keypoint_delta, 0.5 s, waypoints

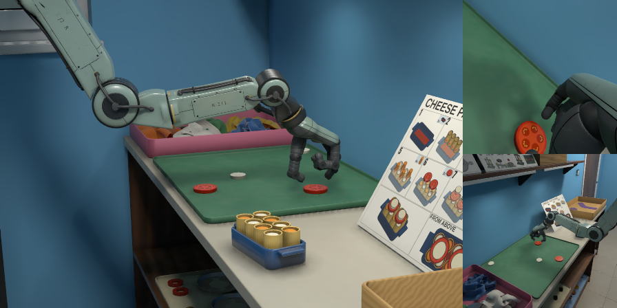R 188 464 1715, 0 100 1, 90 -1 43, 34, tips 22 20 135, 20 95 139, 8 52 90, -13 48 80. Base. Camera 501, 0 23 97, 100 2 0

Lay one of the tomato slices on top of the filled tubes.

R500500500457501480543500520t498468513i500530509m500500500r500500500
